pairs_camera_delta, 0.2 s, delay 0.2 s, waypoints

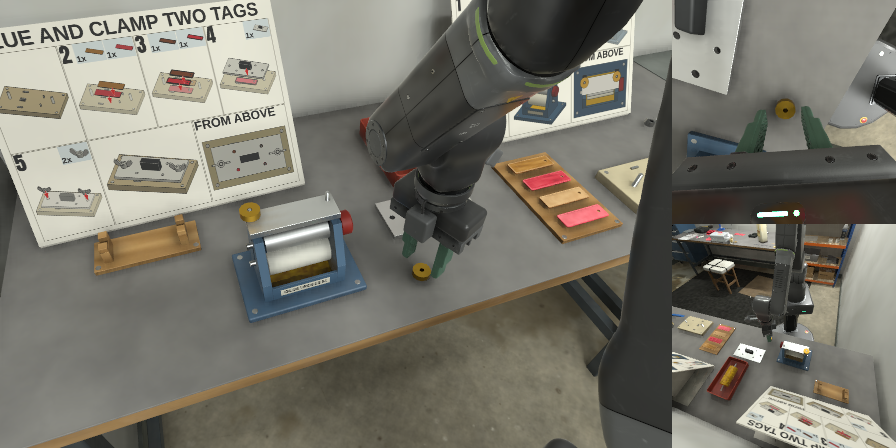R 124 48 644, -3 69 72, 70 53 -48, 40. Base. Camera 535, 2 -69 -72

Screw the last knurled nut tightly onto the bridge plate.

position x=+0 y=+12 z=+13 rotation rx=+0.3 ry=-0.2 rz=+0.0 | base forward=+0 left=+0 turn_left=+0.0
